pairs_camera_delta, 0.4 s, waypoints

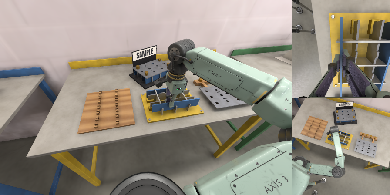R 117 26 554, 0 73 68, -19 -67 72, 5. Base. Camera 1321, 0 -73 -68

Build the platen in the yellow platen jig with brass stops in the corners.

position x=+0 y=+14 z=+12 rotation rx=+0.2 ry=-0.4 rz=-0.3 grip=-5
